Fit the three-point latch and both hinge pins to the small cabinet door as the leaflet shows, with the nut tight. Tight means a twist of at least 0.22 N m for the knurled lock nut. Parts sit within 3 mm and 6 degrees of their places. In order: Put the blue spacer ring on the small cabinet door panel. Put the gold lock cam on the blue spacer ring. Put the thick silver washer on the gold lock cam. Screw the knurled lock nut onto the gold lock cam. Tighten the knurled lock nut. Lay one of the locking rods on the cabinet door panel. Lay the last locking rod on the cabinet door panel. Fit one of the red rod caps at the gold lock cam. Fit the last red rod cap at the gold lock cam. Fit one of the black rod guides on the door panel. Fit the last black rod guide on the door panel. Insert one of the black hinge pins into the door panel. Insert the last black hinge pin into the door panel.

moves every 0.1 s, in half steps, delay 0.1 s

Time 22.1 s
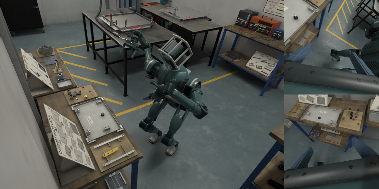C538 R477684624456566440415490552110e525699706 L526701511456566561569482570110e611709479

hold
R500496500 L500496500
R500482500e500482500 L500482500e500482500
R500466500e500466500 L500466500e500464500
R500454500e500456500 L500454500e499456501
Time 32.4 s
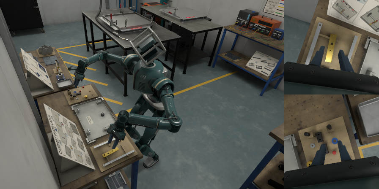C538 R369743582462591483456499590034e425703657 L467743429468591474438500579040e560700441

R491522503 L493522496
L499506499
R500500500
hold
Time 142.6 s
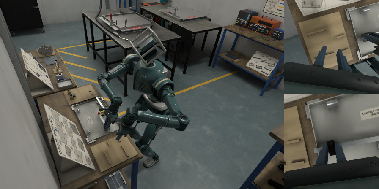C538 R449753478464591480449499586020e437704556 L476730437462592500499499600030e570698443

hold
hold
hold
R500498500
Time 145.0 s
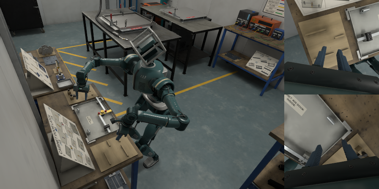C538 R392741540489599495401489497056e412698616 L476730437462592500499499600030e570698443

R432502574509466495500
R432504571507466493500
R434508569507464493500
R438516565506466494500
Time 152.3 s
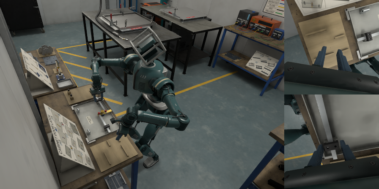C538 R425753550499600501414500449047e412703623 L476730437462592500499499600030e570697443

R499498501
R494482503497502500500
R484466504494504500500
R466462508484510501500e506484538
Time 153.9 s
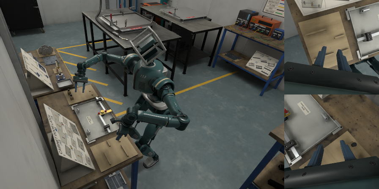C538 R383740558495577437401489495047e424704656 L476730437462592500499499600030e570697443

R435492513468514489500
R440492513470512490500
R449494510475510491500
R472496505485506495500
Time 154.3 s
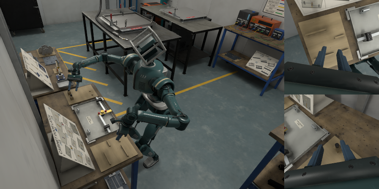C538 R370738561493562421400498507047e426707658 L476730437462592500499499600030e570697443

hold
R500500500
hold
R499504499500500500483
R500512494
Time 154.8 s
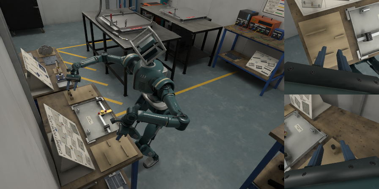C538 R367738561493558419400499508047e426708657 L476730437462592500499499600030e570697443

R500522492
R499532487
R499538484501500499500
R499534484
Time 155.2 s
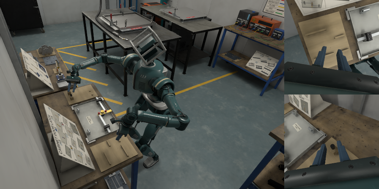C538 R367742559493558419400499508030e425710656 L476730437462592500499499600030e570697443

R499524490
R499512496
hold
hold
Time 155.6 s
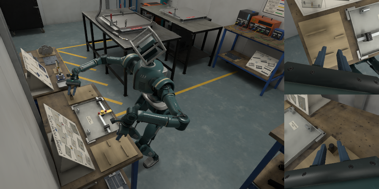C538 R367748557493559419400500508030e424712654 L476730437462592500499499600030e570697443

R500500500500502500470
hold
R500500500500500500500
hold
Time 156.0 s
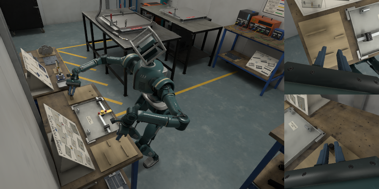C538 R367748557493559419400500509016e424712654 L476730437462592500499499600030e570697443

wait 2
R500498500
R500488500
R500476500
R500464500
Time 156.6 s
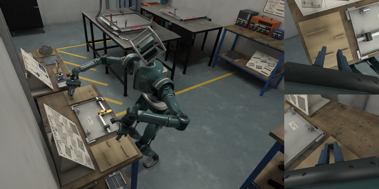C538 R367747557493559419400500509013e424712654 L476730437462592500499499600030e570697443

R501454499
R501448499
R503450497501500501500
R512474480511500509500
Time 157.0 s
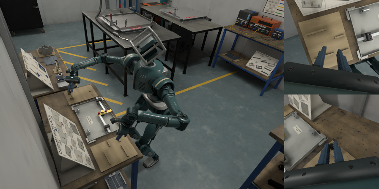C538 R367738557493559419400500509013e424709654 L476730437462592500499499600030e570697443

R523500464524500516500
R531510454529500519500
R529510455532500519500e478478466
R529510455532498519500
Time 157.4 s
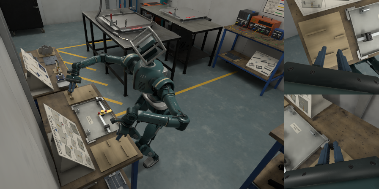C538 R371735550486569429401489508013e421706651 L476730437462593500499499600030e570697443

R528510457532498519500
R528510457531500518500
R526510455531500518500
R529512455531498518500
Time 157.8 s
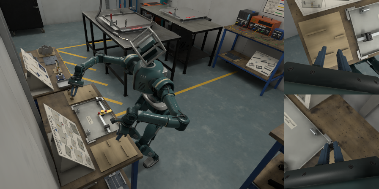C538 R377737541476581447404473503013e416702640 L476730437462593500499499600030e570698443

R529512455532498516500
R528510457532498516500
R526510455532498516500
R528510457532498516500
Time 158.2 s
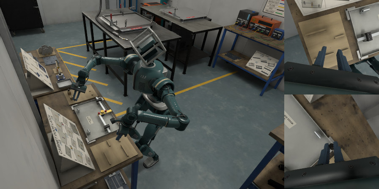C538 R383740531466588467408461494013e412699623 L476730437462593500499499600030e570698443

R528510457534498515500
R526512455534498515500
R526512455534498515500
R526514458534498515500
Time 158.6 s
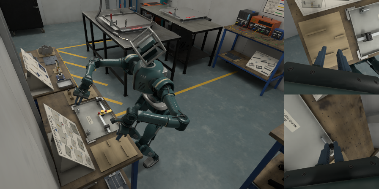C538 R389742521456589489413454481013e412695602 L476730437462593500499499600030e570698443

R526516458534498515500
R525522459532498513500
R523526461534498512500
R520534466534498512500
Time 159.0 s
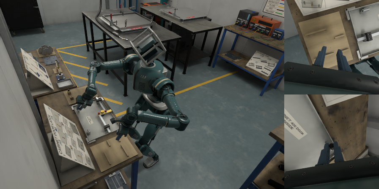C538 R395745512446584510418452468013e419694581 L476730437462593500499499600030e570698443

R518538472532498511500
R510540485525498509500
R503536494518500507500
R499520501510500504500
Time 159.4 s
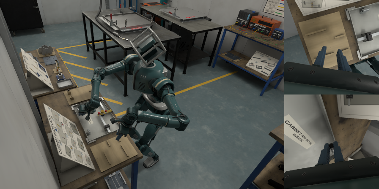C538 R398753506440575529422454456013e430698564 L476730437462593500499499600030e570698443

R499506504
hold
R499500501
hold
